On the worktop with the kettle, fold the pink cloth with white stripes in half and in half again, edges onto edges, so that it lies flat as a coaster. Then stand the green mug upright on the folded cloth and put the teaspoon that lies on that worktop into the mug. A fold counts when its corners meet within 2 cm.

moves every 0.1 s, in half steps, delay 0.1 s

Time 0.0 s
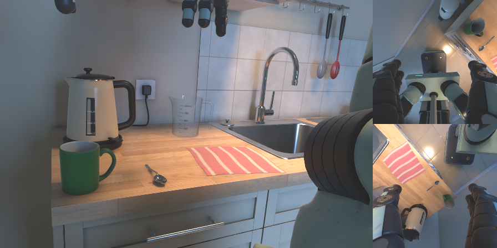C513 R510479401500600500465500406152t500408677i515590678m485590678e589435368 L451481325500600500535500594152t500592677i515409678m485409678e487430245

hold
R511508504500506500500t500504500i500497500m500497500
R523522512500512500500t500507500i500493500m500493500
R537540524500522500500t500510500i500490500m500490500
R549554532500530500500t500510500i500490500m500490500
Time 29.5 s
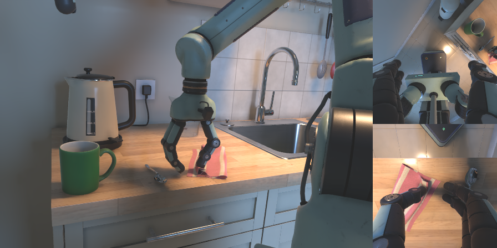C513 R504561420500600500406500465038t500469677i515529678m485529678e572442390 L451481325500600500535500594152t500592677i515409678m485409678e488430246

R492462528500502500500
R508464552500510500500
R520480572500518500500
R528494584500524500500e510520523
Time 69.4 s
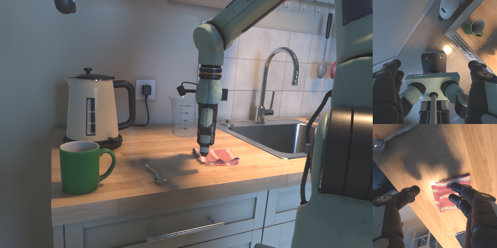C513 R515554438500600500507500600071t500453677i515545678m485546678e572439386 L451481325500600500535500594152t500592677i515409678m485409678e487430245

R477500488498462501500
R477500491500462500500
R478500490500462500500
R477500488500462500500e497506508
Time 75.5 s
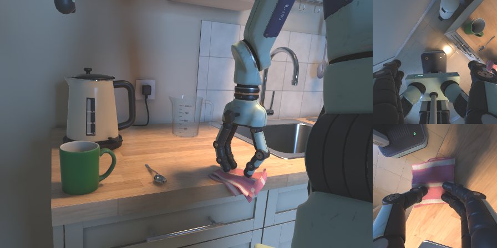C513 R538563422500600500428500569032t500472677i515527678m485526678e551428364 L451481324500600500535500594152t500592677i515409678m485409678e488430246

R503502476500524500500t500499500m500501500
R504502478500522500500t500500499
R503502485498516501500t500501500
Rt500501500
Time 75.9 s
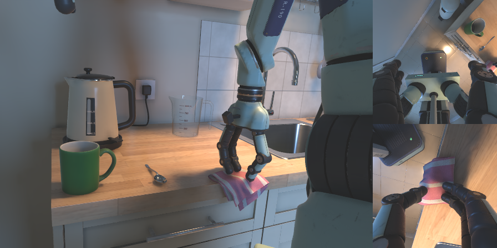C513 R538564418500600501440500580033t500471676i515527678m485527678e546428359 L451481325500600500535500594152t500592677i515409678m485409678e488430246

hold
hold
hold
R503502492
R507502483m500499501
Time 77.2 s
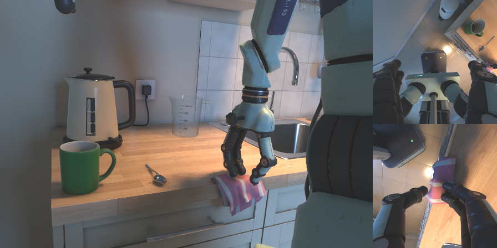C513 R540564413500600501441499581032t500472677i515527678m485526678e545427355 L451481324500600500535500594152t500592677i515409678m485409678e488430246

R502502499
Rm500501501
hold
hold
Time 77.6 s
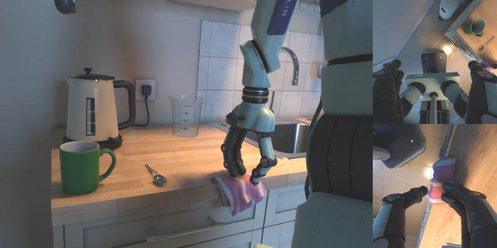C513 R540564413500600500441500581032t500472677i515526678m485526678e545427355 L451481324500600500535500594152t500592677i515409678m485409678e488430246

R497500508492500494500
R492500518485500489500
R489500520484500487500e516512552
R490498519487500491500e523512549
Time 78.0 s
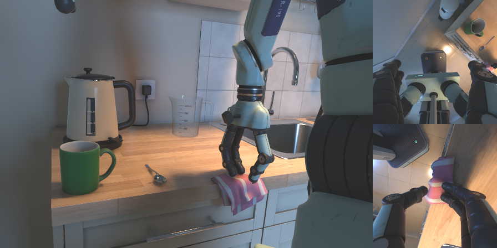C513 R539563415505600494441508581030t500472677i515525678m485525678e544428359 L451481324500600500535500594152t500592677i515409678m485409678e488430245

R492498518488500492500i500503501m500503501e515512542
R491498521491500492500e493512535
R488498523492500494500i500503501m500504501
R488498523i500503501
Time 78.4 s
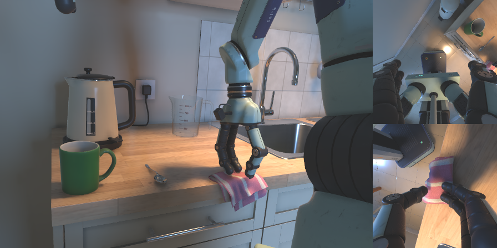C513 R538563419510599486442517580031t500472677i515525678m485525678e547430368 L451481325500600500535500594152t500592677i515409678m485409678e488430245

R488500526i500503501
R488502526m500503501
R488502526
R488500526
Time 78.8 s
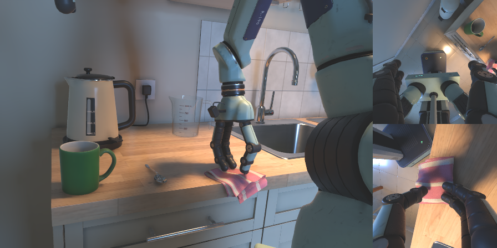C513 R535562424511598485442519579032t500472677i515526678m485527678e542432372 L451481324500600500535500594152t500592677i515409678m485409678e488430245

R488502526i500503500
R488502526
R488502526
R488502526
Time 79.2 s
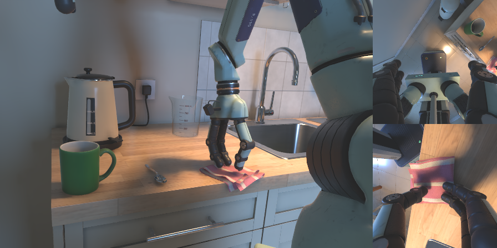C513 R533562430511598485442519579033t500472677i515527678m485527678e537435375 L451481324500600500535500594152t500592677i515409678m485409678e488430245

R488502526
R488502526i500501501
R487502527
R485502532
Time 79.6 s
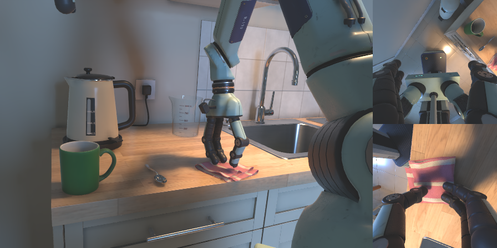C513 R530562435511598485442519579032t500472677i515527678m485526678e533437378 L451481324500600500535500594152t500592677i515409678m485409678e488430245

R485502534
R483502536
R483502536
R488502523
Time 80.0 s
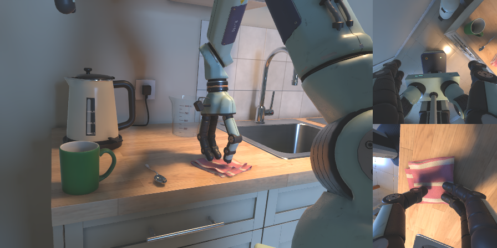C513 R527562442511598485442519579032t500472677i515527678m485527678e528441381 L451481324500600500535500594152t500592677i515409678m485409678e488430245

hold
hold
R500502500
hold
R500494500t500497500i500505501m500506501
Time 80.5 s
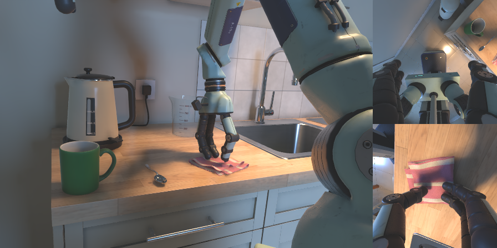C513 R526562444511598485442519579032t500472677i515526678m485526678e526442383 L451481324500600500535500594152t500592677i515409678m485409678e488430245

R502478499t500494500i500509501m500511501
R504468489501494502500t500490500i500512500m500514500
R509474477507482505500t500489500i500510499m500510499
R512484465511476509500
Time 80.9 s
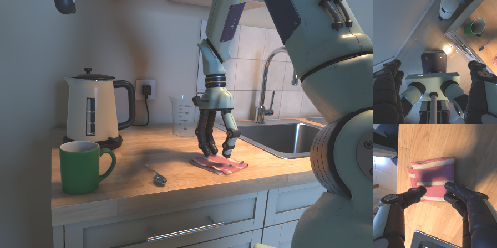C513 R526559444511598486441518579046t500467677i515534679m485536679e529440381 L451481325500600500535500594152t500592677i515409678m485409678e488430246

R514490461510474512500t500495500
R513494463510474512500
R509498471508480509500
R506498476505486506500
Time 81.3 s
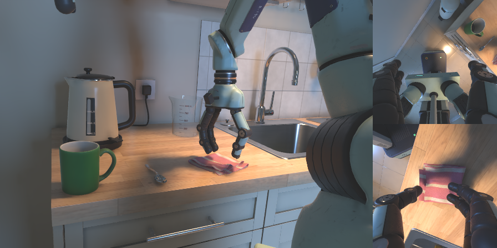C513 R529556437505600495426507567060t500458677i515540678m485541678e548432374 L451481325500600500535500594152t500592677i515409678m485409678e487430246

R507498481504488505500m500499500
R506498482504488505500e611514515
R504500489503492503500e581516514
Re534508505
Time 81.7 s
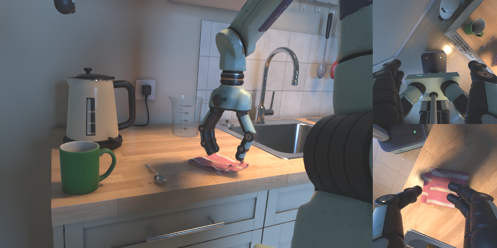C513 R530556432500600499420501559060t500458677i515540678m485541678e569433374 L451481324500600500535500594152t500592677i515409678m485409678e487430246

R499500498
hold
hold
hold
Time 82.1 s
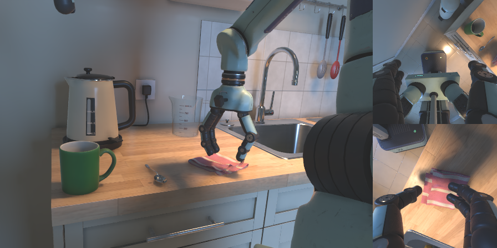C513 R530556432500600500419500559060t500458677i515540678m485540678e574434375 L451481324500600500535500594152t500592677i515409678m485409678e488430246

R496500493500486503500t500501500i500499500m500499500
R494500487498470507500t500505500i500496500m500496500
R494502484497464508500t500508500i500492500m500492500
R493502482495464507500t500511500i500489500m500489500
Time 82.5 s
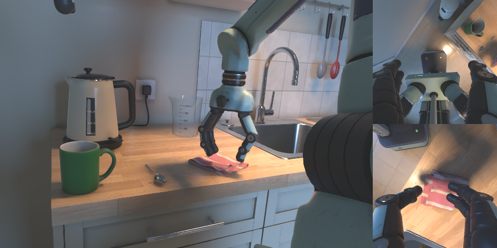C513 R529556430498600499413499550058t500459677i515539678m485540678e578435376 L451481324500600500535500594152t500592677i515409678m485409678e488430246

R491502481497464505500t500511500i500488500m500488500
R493502482495466507500t500512500i500488500m500488500
R494502484495466507500t500511500i500488500m500488500
R494502484495464507500t500504499i500497499m500497499
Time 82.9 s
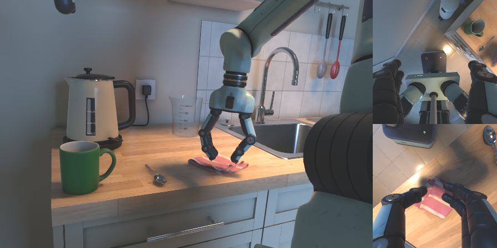C513 R528557427494600495404495526032t500472677i515527678m485527678e584438378 L451481324500600500535500594152t500592677i515409678m485409678e488430246

R494504484497464508500t500512495i500491497m500491497
R495508488497468508500t500502500i500498500m500498500
R496518493498480504500t500503500i500498500m500498500
R496528493t500509497i500493498m500493498
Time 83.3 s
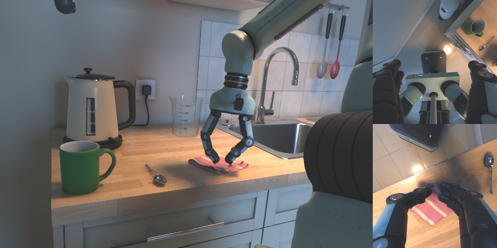C513 R527558424490599491400490501012t500483674i515518676m485518676e589441381 L451481324500600500535500594152t500592677i515409678m485409678e487430246

R498530494t500499501i500500501m500500501
R500526497t500503500i500498500m500497500
R501514502t500493503i500503502m500503502
hold
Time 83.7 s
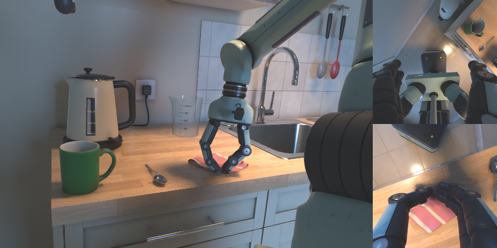C513 R526564423490599490401490498009t500485675i515516677m485516677e588442383 L451481324500600500535500594152t500592677i515409678m485409678e488430246

R500502500t500494502m500503501
hold
Rt500494502
Rt500496502i500499500m500501501
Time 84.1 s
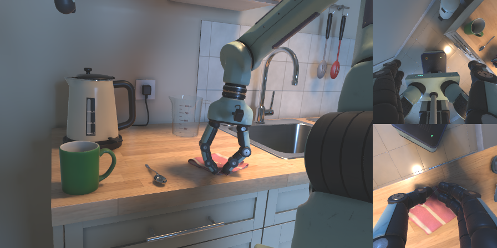C513 R526564423490599490401490498012t500483675i515517678m485517678e587442384 L451481324500600500535500594152t500592677i515409678m485409678e488430246

R503504497500494503500t500501501i500496500m500496500
R506504495500486506500t500502501i500495500
R506504492498484507500t500503501m500495500
R505504493498486507500t500505498i500495498m500495498
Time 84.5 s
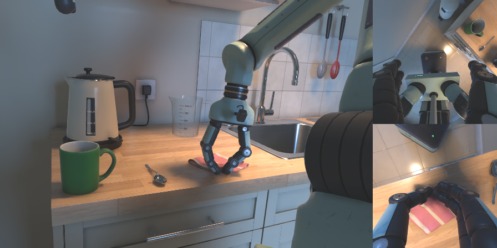C513 R526564422489599490401488491006t500486676i515514678m485515678e589443384 L451481325500600500535500594152t500592677i515409678m485409678e488430246

R502504496498492504500t500513494i500488495m500488495
Rt500516492i500486494m500485494
Rt500510496i500491497m500491497
Rt500505499i500496499m500495499
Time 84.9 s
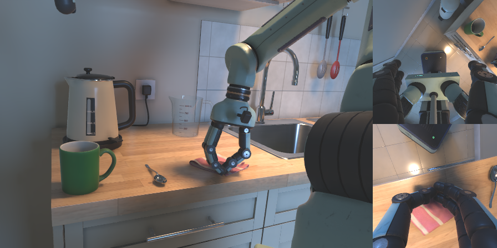C513 R527564422487598488402485487000t500494672i515505675m485507675e593445384 L451481325500600500535500594152t500592677i515409678m485409678e488430246

Rt500502500i500498500m500497499
Ri500498500m500497499
R500498497t500500501i500499500m500499500
R500492497t500498502i500501501m500500501
R500492500t500497502m500501501
Ri500501501
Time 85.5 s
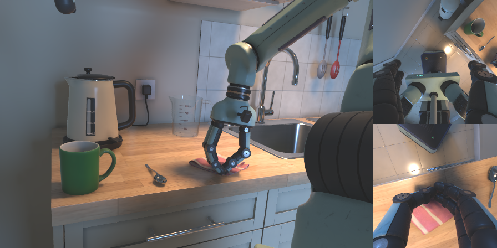C513 R527563421487598488402485487000t500493674i515507676m485507676e593444384 L451481325500600500535500594152t500592677i515409678m485409678e488430246

hold
Rt500498501i500501501m500501501
hold
Rt500498501i500501501m500501501
R500496500t500494501i500505501m500505501
R500490500t500488501i500512501m500512501
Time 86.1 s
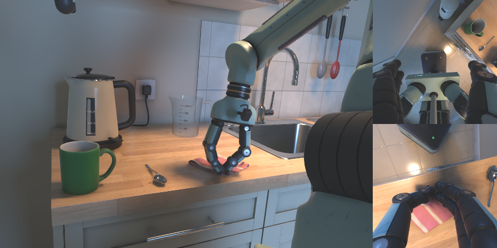C513 R527563421487598488402485487000t500490676i515508678m485509678e593444384 L451481325500600500535500594152t500592677i515409678m485409678e488430246

R500486500t500485500i500516500m500516500
R500486500500502500500t500488500
R502488506500514497500
R505492512502528493500
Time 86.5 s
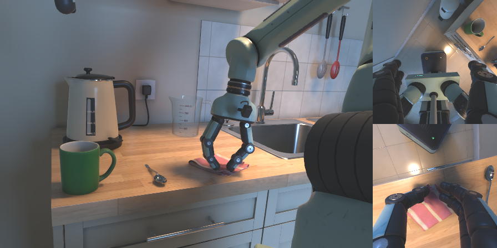C513 R527560422487598488402485487024t500476676i515522678m485523678e594444382 L451481325500600500535500594152t500592677i515409678m485409678e488430246

R505494515503534492500
R503494516503534492500
R504492517503534492500
R506492516503536492500
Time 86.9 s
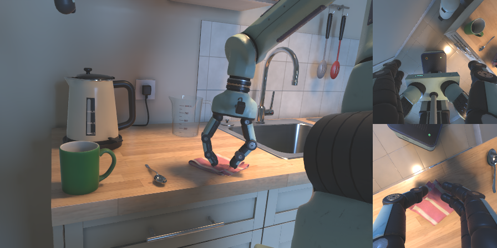C513 R528559424490599493401490509030t500473677i515525678m485526678e588440379 L451481325500600500535500594152t500592677i515409678m485409678e488430246

R505492515503536492500
R505494515503534492500
R504494517503534492500
R504494517503534492500
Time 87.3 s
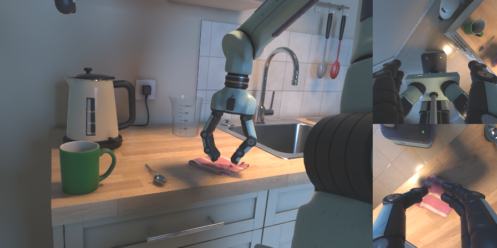C513 R529557428494600497406496534030t500473677i515525678m485526678e581436376 L451481325500600500535500594152t500592677i515409678m485409678e488430246

R505492515503534492500
R503494513502532493500
R502496509502520496500
R501498504
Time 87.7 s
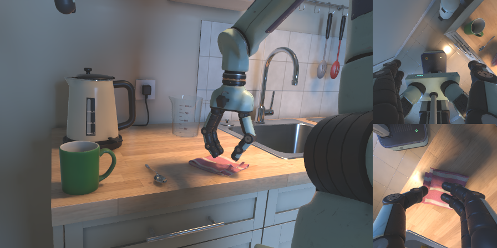C513 R530556431500600500417500556030t500473677i515525678m485526678e573434375 L451481325500600500535500594152t500592677i515409678m485409678e488430246

hold
hold
R499500498500502500500
R502502499500514503500t500496500i500504500m500504500
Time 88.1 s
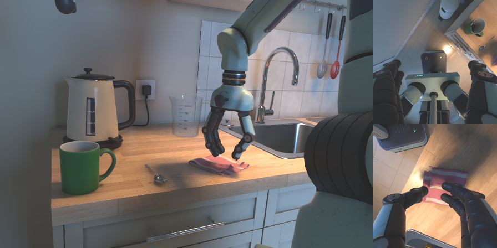C513 R530556432500600500419500559030t500473677i515525678m485526678e573434375 L451481325500600500535500594152t500592677i515409678m485409678e488430246

R504504499500528506500t500493500i500508500m500507500
R504504499501534507500t500491500i500509500m500509500
R503504497501536507500
R505504496501536507500
